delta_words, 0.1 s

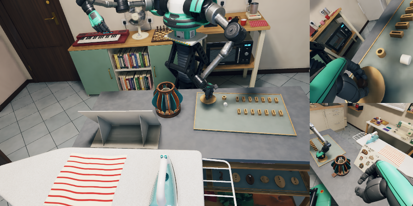R -345 447 1283, 38 90 22, 28 12 -95, 0, tips 16 35 124, 16 58 125, 6 43 74, -10 40 66, -21 39 59. L 254 946 1157, 1 100 1, -61 1 -79, 18, tips 15 -28 125, 24 -58 126, 6 -63 125, -10 -40 66, -22 -39 59. Base. Camera 1764, -8 63 77, 99 13 0

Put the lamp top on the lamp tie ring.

R right 0 close 1t500500500i500500500m500500500r500500500l500500500 L up 3 close 6t501493498i499501499m500502499r500499498l501499499 B500500500
